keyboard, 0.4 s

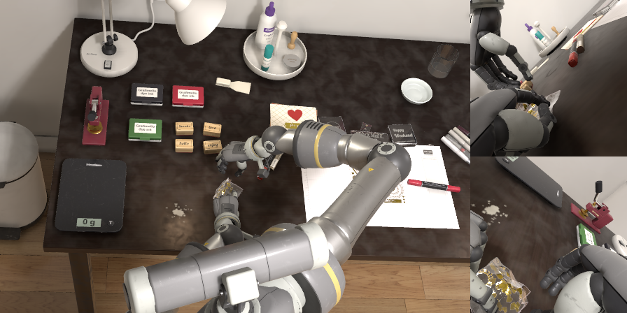R 180 1548 1007, 2 100 0, -96 2 27, 24, tips 12 21 104, 18 58 105, 3 58 106, -11 58 102, -23 60 91. L 181 1611 920, -1 94 35, -2 35 -94, 0, tips 27 -65 80, 24 -92 102, 5 -33 54, -8 -32 50, -18 -32 46. Camera 2360, 10 82 56, 99 -12 0

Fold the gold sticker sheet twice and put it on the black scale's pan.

R> d3 r5 w7 q2 j1
